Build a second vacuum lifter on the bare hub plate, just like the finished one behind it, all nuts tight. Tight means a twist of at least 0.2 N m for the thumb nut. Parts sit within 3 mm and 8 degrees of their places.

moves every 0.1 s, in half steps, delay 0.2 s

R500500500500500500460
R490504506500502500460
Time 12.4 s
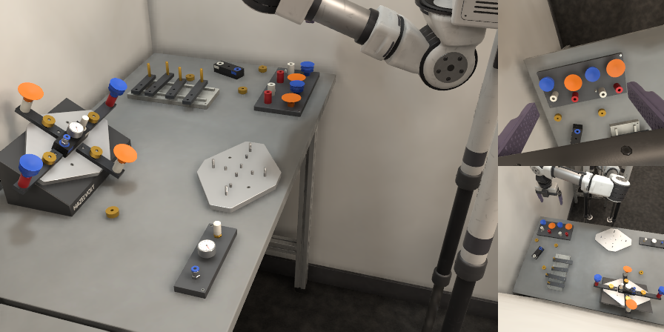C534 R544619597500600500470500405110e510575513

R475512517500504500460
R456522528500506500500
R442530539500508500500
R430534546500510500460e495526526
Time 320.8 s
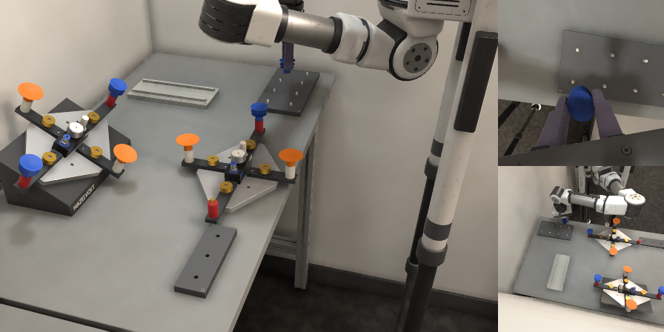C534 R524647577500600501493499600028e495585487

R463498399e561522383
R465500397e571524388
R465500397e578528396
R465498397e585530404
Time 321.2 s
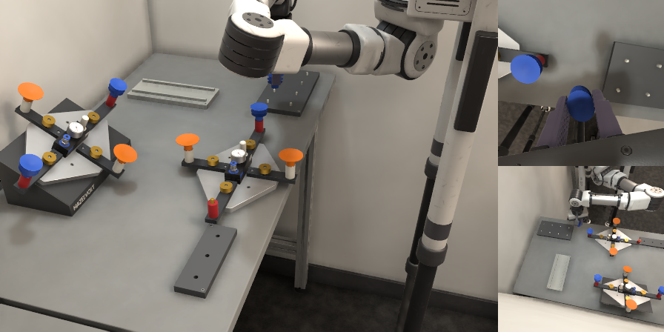C534 R515646555500600500493500600028e508590461

R465498397e592526411
R466498395e596524423
R466498395e596524434
R467498396e591526446
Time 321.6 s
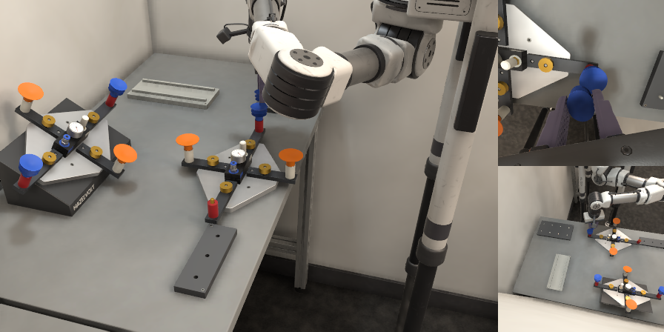C534 R508646535500600500493500600028e523594445

R469498395e589526454
R469498395e582520466
R469498395e582494473
R470498397e578476479
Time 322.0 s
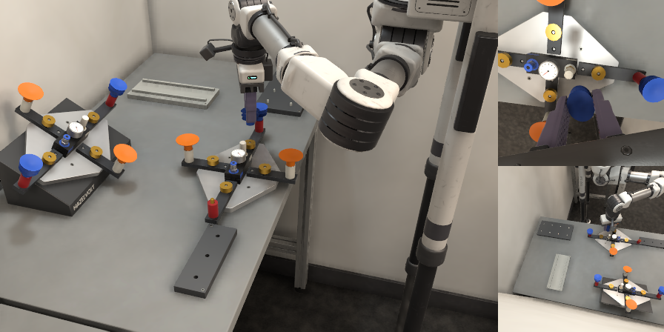C534 R501646513500600500493500600028e543600433

R471498396e568486485
R470500394e556506488
R470504394e548512490
R474514401e540514493
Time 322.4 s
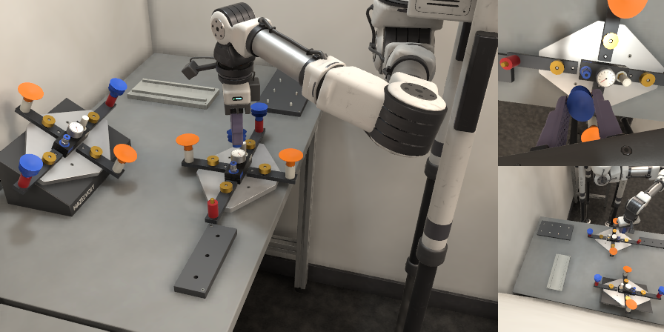C534 R494645490500600500493500600028e560599428

R479522413e529520494
R485530439e519520496
R490534464
R496524486
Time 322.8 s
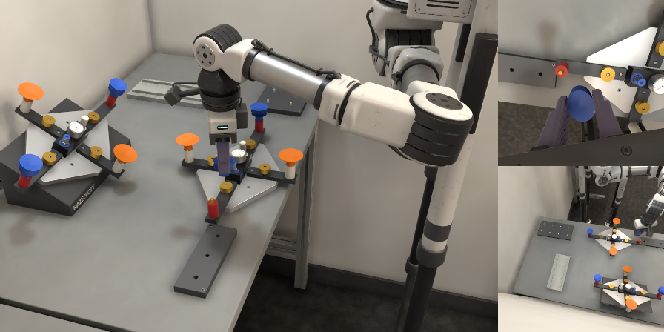C534 R488648469500600500492500600028e568603426

R498508497
hold
hold
R486506499500500500490
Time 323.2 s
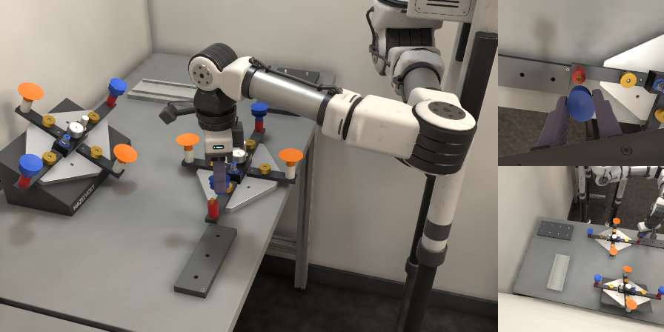C534 R487653464500600500492500600028e569605426

R476512498
R480516498
R493514500500500500490
R498514501501500502490
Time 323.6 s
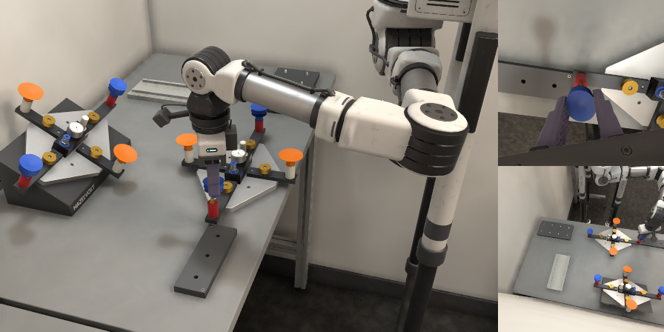C534 R484655464500600500492500600030e567606426

R500514500501500502490
R500510500500500500490
R500504500500500500490
R500500500500500500490
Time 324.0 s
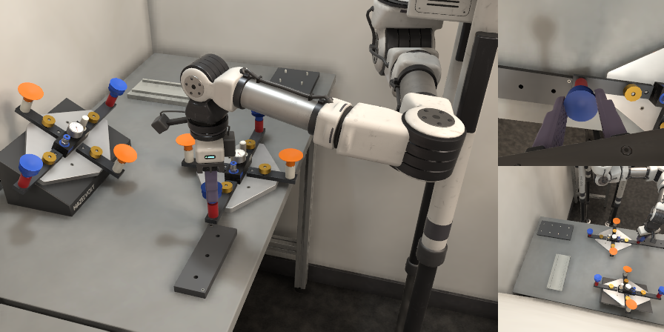C534 R483658464500600500492500600034e566608426

hold
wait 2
R500506500
R500512500
R500518500
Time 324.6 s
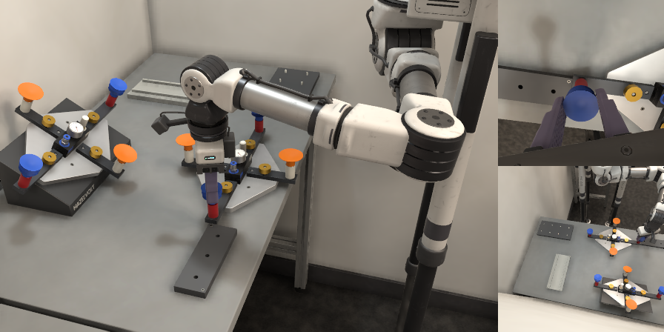C534 R483658464500600500492500600037e566608426

R500526500e501504497
R500526500e502506496
R500524500
R500510500
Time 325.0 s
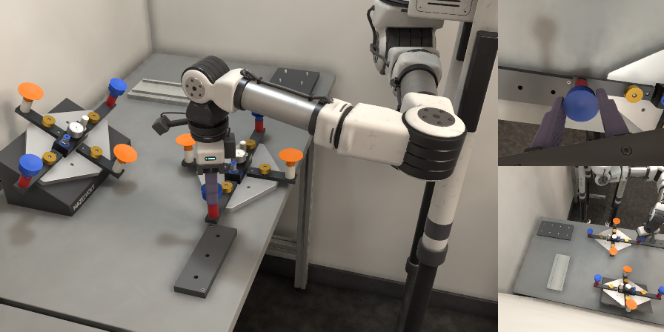C534 R483658464499600500492500600037e566608426

R500498500
R502494499
hold
hold
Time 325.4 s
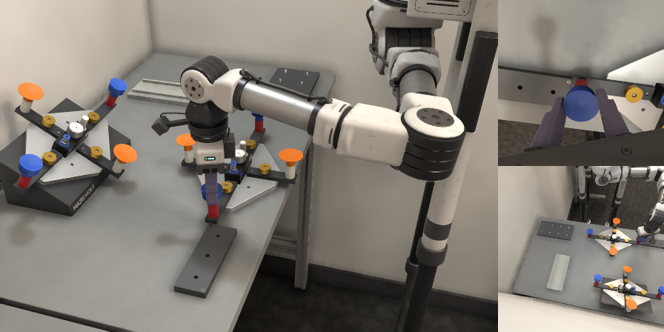C534 R483658464500600500492500600037e566608426

R500494500500500500511
hold
hold
hold
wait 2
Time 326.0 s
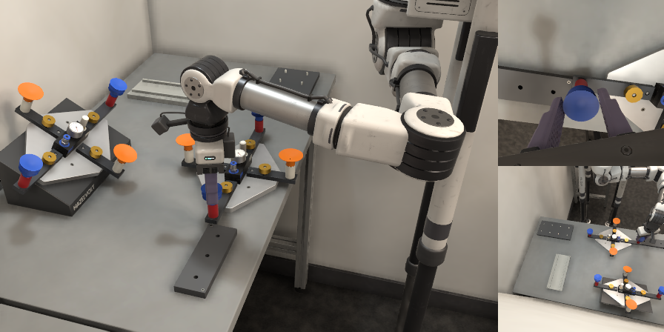C534 R483657464500600500492500600048e566608426

hold
hold
R500480500
R503458501500500500540
R515440510500500500540e507466500
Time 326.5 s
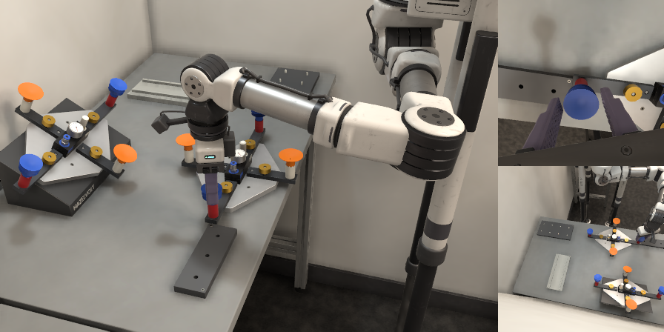C534 R483657464500600500492500600048e566608426

R531430517500500500540e519460500
R548426527500500500540e529454502
R562428535502500499540e545432506
R570432540502500499540e552430509
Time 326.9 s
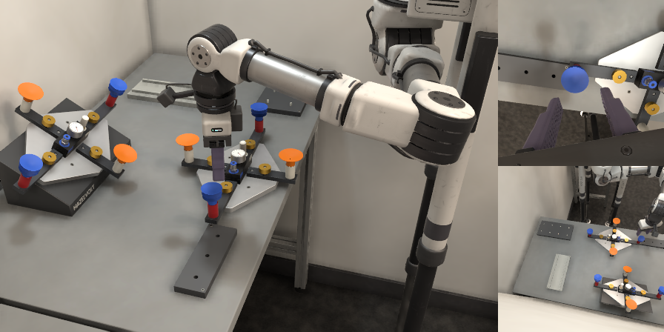C534 R488644466499600500492500600052e568601426

R575440544501500497536e551452507
R572446543e544468507
R567454539e538480505
R556470532e522510498
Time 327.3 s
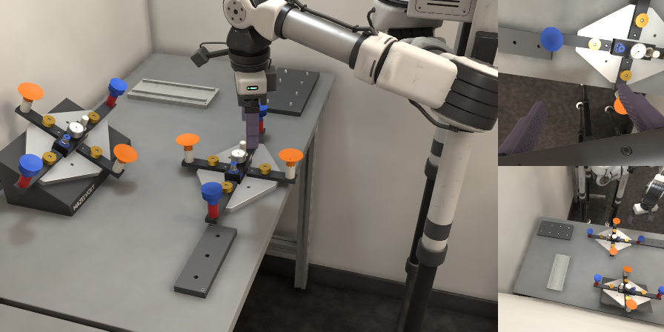C534 R505628476500600500492500600091e581587428

R541486522e506528494
R522498513e500522496
Re498512497
R501500502500500500500
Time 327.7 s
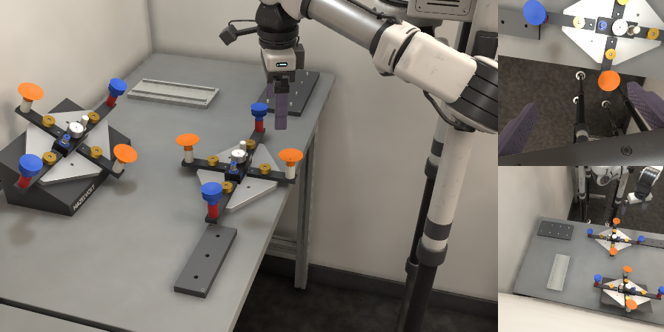C534 R514624481500600500492500600110e584590427

hold
hold
hold
hold
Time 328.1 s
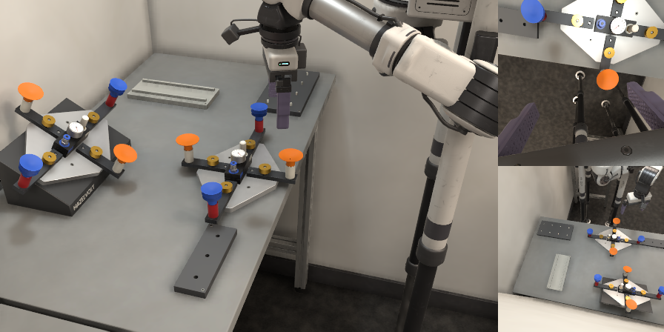C534 R514624481500600500492500600110e583591427

hold
hold
hold
hold
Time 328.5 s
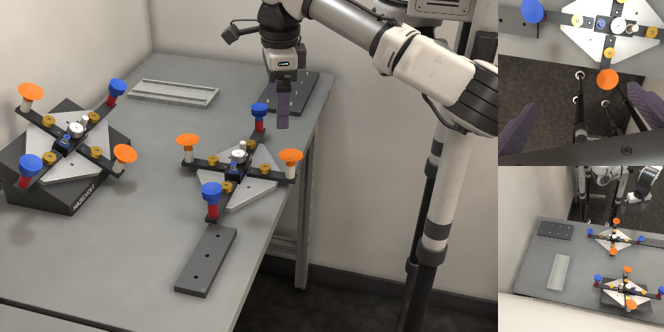C534 R514624481500600500492500600110e583591427

hold
hold
hold
hold
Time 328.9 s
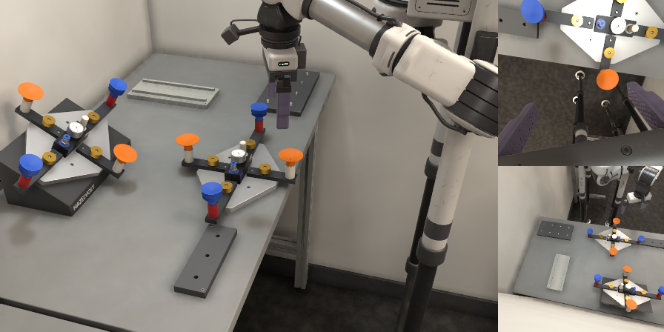C534 R514624481500600500492500600110e583591427

done
